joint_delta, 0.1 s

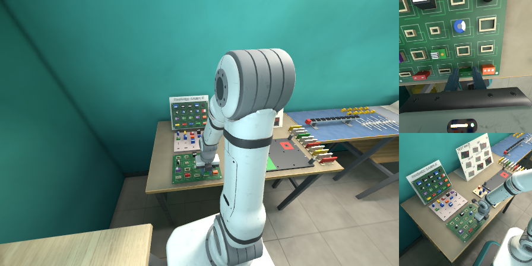R joints 4 12 143 1 24 6, 367 -21 841, 0 1 -100, -18 -98 -1, 28. Torso joints 431. Camera 2 126 1470, 72 -21 -67, -29 -96 0

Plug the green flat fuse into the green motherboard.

R497514504497481505472
